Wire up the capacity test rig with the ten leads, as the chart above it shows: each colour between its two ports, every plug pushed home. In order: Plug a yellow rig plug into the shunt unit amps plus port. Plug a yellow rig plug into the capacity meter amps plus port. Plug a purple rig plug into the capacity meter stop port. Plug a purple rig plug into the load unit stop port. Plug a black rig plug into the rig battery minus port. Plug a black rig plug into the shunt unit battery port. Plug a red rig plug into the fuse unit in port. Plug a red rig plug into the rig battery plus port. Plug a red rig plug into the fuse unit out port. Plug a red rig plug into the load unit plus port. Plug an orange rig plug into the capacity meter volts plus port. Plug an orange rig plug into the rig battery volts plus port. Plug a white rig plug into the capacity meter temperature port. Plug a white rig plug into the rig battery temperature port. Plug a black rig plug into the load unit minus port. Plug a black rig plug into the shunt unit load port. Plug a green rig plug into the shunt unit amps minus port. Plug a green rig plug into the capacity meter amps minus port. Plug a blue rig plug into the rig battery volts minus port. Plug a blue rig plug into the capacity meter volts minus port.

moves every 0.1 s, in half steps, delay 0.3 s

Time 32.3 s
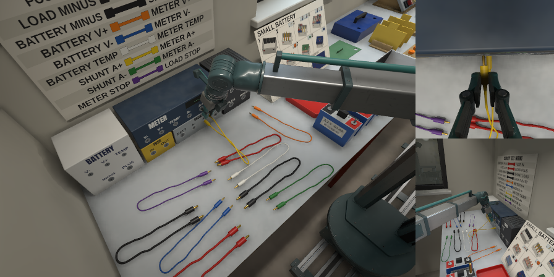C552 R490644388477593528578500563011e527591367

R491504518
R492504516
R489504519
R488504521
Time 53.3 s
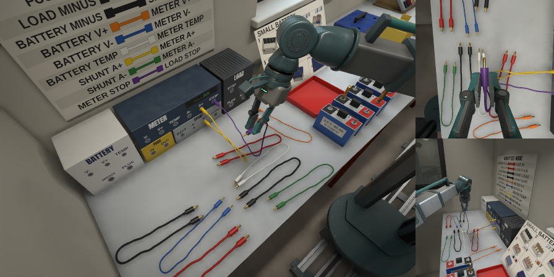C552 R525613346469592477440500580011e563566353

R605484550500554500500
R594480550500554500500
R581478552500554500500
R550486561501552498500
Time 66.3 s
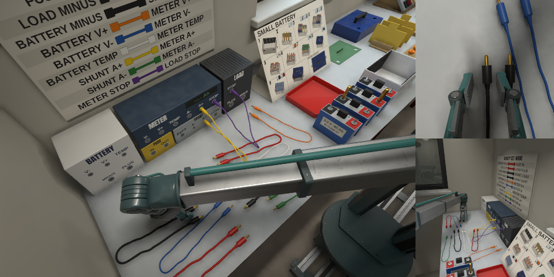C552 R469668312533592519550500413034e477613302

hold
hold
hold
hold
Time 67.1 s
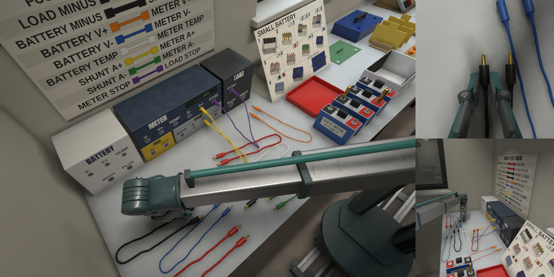C552 R469670311533592519550500413014e476615302

R497430503500480500500
R494416504500468500500
R490406505500458500500
R483398504500450500500
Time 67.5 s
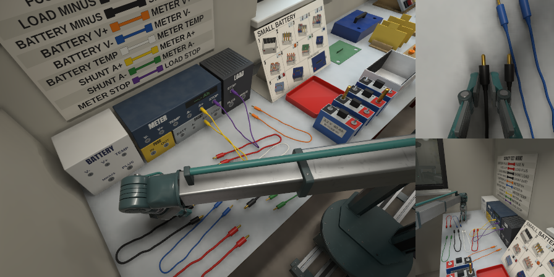C552 R469665312533592519551500414014e476612302

R477394504500444500500
R470394506500440500500
R461396507500436500500
R452402510500436500500
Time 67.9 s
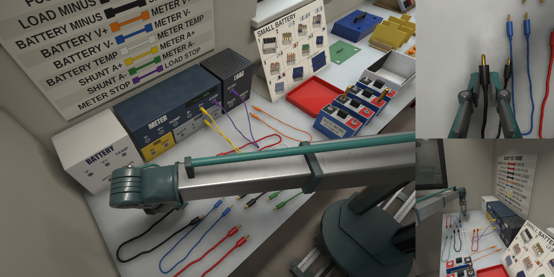C552 R467651312528593526568500427014e478600300

R439412514500436500500
R425428517502436501500
R415444522502438501500
R406458523502438501500
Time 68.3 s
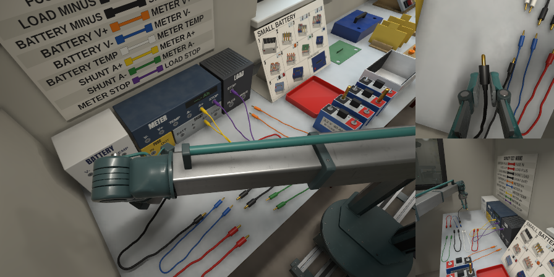C552 R461635313518593533588500453014e477586297

R399472524500440500500
R398482522500440500500
R396492521499440502500
R395500523499440502500
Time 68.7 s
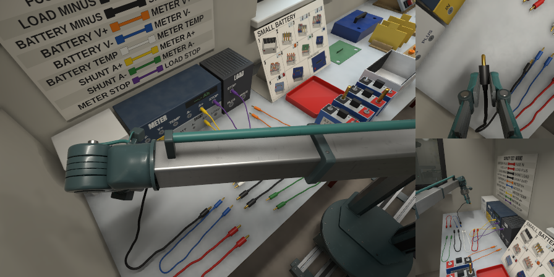C552 R449626316506592538599500484014e472577297

R395510525499442502500
R398522526500444500500
R407532527500444500500
R418552525500446500500
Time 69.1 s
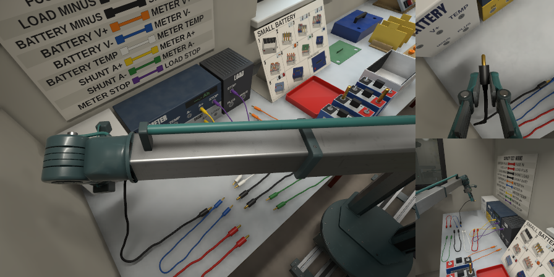C552 R433625319494593537599500516014e463575300

R430574523499450502500
R447604523499454502500
R464628523499458502500
R480638520
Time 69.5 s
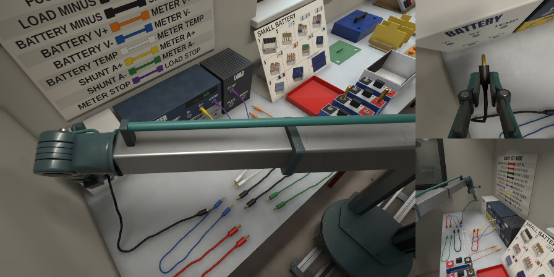C552 R419631323484593534590499544014e454578305

R487632517
R492612510500492500500
R493586506
R496554505
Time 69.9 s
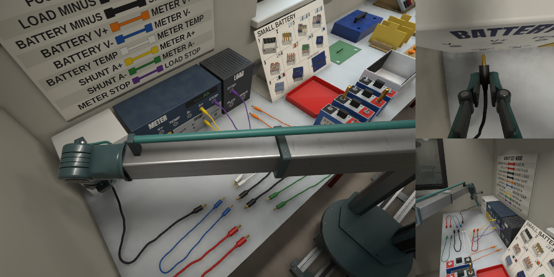C552 R414649326477593530579500561014e452594310

R499528502500500500500
hold
R500502500
hold
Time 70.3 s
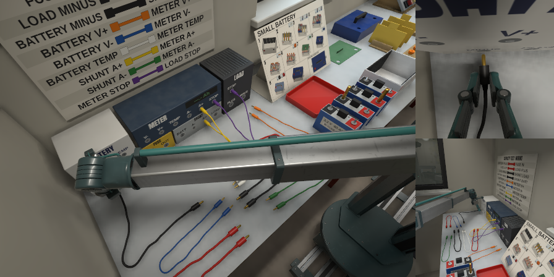C552 R413662327476593529578500563014e451607312

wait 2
R499498502
R498496506
R495496509
R494498511
R493500512
R493500514
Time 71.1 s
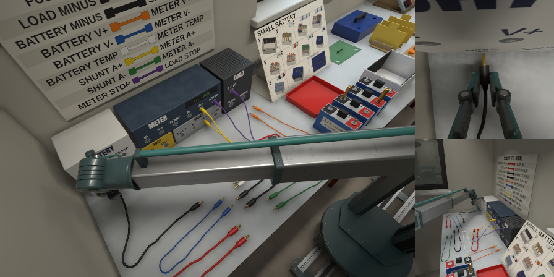C552 R413663327476593530578500562014e451609312

R493500514
R494500517
R493500519
R492500521
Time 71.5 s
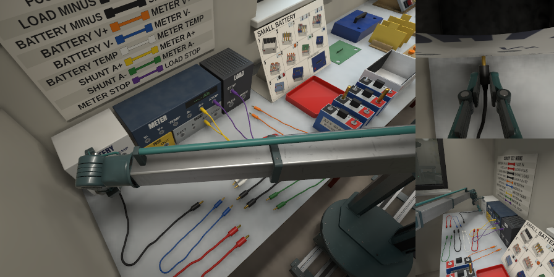C552 R412662329476593529578500563014e450608314

R492500522
R492500522
R490500526
R490502528
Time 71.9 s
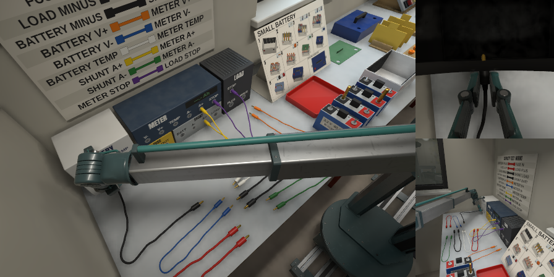C552 R411662330476593529578500563014e449608315

R488502532
R490502533
R489500534
R488500538
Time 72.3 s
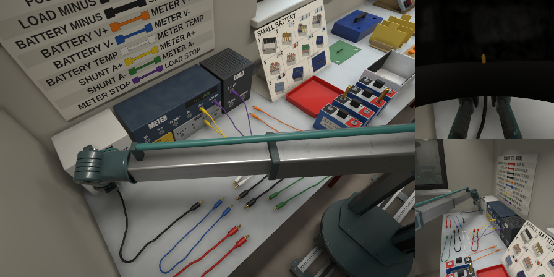C552 R410662331476593528578501563014e448608317

R499502502500500500500 B500500500
hold
hold
hold
